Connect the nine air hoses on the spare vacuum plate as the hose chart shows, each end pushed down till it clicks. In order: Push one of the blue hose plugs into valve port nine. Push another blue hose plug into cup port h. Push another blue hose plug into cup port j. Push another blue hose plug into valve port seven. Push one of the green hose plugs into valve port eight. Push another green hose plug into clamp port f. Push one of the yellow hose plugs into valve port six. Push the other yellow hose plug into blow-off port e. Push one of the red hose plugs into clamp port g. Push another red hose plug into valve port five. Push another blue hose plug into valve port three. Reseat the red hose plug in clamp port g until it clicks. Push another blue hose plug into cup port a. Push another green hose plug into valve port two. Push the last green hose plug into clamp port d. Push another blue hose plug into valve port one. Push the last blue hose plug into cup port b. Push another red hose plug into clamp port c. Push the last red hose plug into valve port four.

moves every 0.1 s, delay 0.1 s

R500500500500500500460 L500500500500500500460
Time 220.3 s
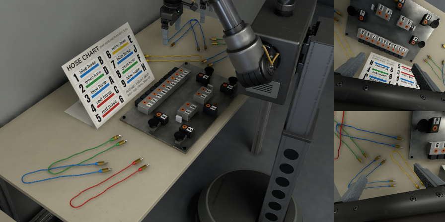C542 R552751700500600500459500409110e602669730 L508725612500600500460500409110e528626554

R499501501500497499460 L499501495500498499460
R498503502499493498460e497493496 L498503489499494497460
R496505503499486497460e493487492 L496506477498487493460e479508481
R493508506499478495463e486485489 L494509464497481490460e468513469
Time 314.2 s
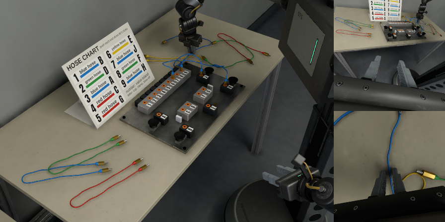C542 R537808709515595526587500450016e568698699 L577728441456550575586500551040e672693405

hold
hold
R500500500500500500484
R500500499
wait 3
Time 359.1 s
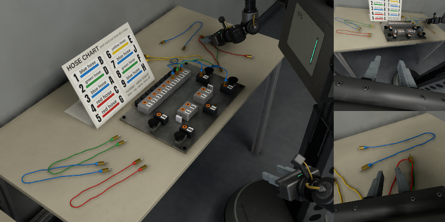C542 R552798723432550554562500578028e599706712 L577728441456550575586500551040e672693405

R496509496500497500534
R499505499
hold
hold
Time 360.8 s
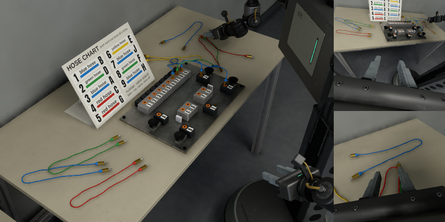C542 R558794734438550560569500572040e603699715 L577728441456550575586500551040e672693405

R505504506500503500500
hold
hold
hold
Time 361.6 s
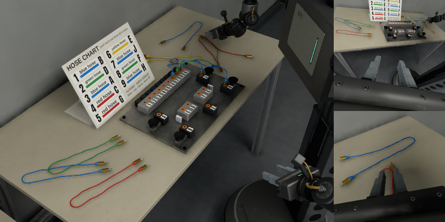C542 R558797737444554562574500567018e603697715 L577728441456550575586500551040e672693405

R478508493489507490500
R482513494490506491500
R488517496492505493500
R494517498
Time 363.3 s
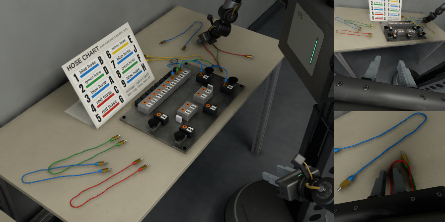C542 R548807734458571557581500559018e599696714 L577728441456550575586500551040e672693405

R500500500
hold
hold
hold
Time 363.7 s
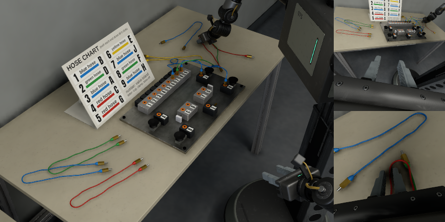C542 R548807734458571557581500559018e599696714 L577728441456550575586500551040e672693405

hold
hold
R500500500500500500482
hold
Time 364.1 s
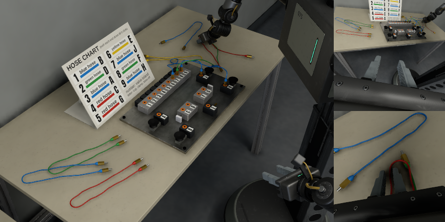C542 R548807734458571557581500559018e599697714 L577728441456550575586500551040e672693405

hold
R500500500
hold
hold
R499497498500499500500
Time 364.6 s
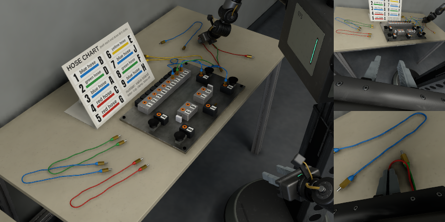C542 R548807734458571557581500559002e599696714 L577728441456550575586500551040e672693405

R496493494500497500500
R492491488500493500500
R489491482500488500500
R487495477500483500500
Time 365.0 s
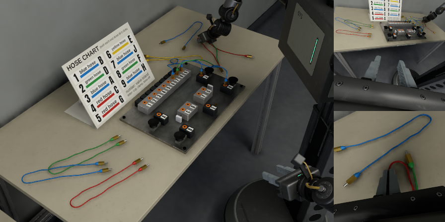C542 R546805731455571555577500564002e600695715 L577728441456550575586500551040e672693405

R486499475500480500500
R486503475500479500500
R488505478500481501500
R492506485500487501500
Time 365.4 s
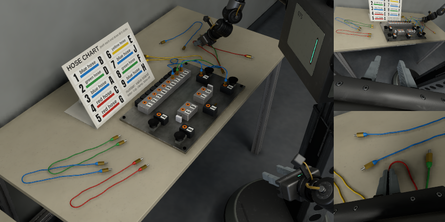C542 R541805721443571541558499582002e600695715 L577728441456550575586500551040e672693405

R496506491499493500538
R498504496499497500500
hold
hold
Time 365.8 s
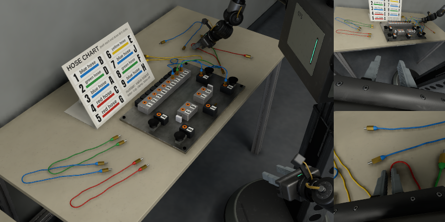C542 R539806718439571535550500587017e600697714 L577728441456550575586500551040e672693405

R500500500
hold
R500499500
R500494500
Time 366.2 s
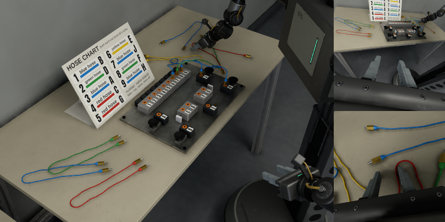C542 R539807718439571535550500587040e600697714 L577728441456550575586500551040e672693405

R501488501
R503480503501501501500
R508476507502503502500
R516479515503506505500
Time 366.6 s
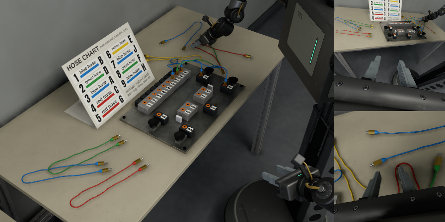C542 R540801719438570536551500586040e601694715 L577728441456550575586500551040e672693405

R523485522504509507500
R529492528506511508500
R532496531507512509500
R533499531508512509500
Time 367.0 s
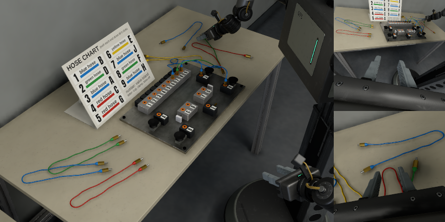C542 R549796727438562548561500579040e605691716 L577728441456550575586500551040e672693405

R530499527507511508500
R522500520506509506500
R514502512504506504500
R507502506
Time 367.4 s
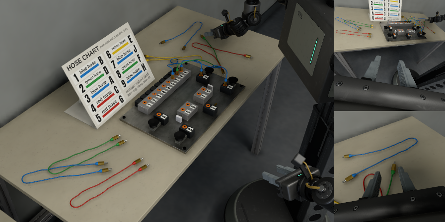C542 R560795737439551561571500571040e604697715 L577728441456550575586500551040e672693405

R502501502
hold
hold
hold
R498500499500504500500
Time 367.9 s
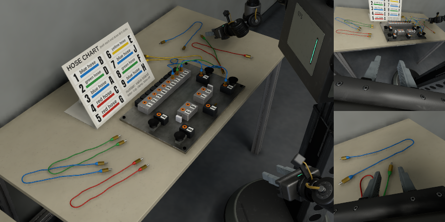C542 R561796738440550562572500569040e604699715 L577728441456550575586500551040e672693405

R497500499500509500500
R495501497500515500500
R494501496500519500500
R494500496500518500500
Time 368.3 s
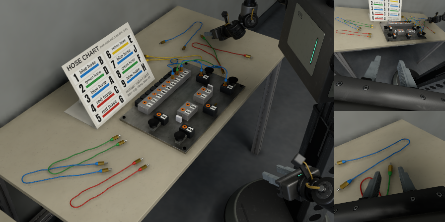C542 R560796737449550570581500558040e603699715 L577728441456550575586500551040e672693405

R496498497500514500500
hold
hold
R501500500
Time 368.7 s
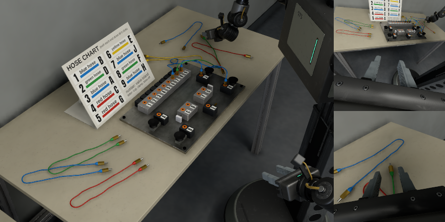C542 R558796736461550578589500545040e601698715 L577728441456550575586500551040e672693405

hold
hold
R499502502500500500488
R498504505
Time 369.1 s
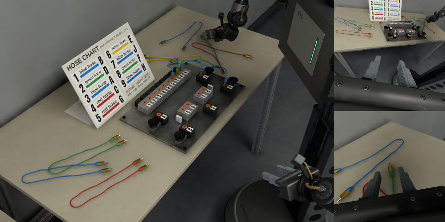C542 R558796736461550577589500545040e601697715 L577728441456550575586500551040e672693405

R496508509
R494511512
R492514515500499500500
R491516516
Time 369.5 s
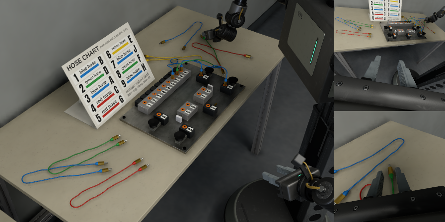C542 R556799740461550577589500545028e600699714 L577728441456550575586500551040e672693405

R492517514
R494516511
R497512507
R498508504e494505497
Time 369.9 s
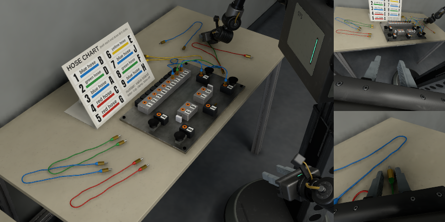C542 R553806745460550577589500546028e599704713 L577728441456550575586500551040e672693405

R499504502
hold
hold
R500501500500500500472
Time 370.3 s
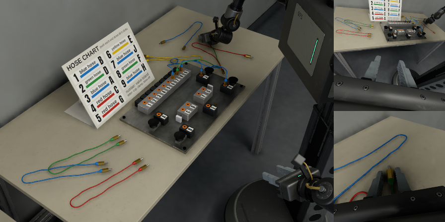C542 R553807746460550577589500546028e597706712 L577728441456550575586500551040e672693405

hold
hold
hold
hold
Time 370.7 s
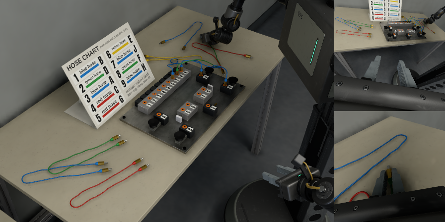C542 R553807746460549577589500546013e597706712 L577728441456550575586500551040e672693405

hold
hold
R499493499499499499500
R497484497498498498500
R491471489494496497500
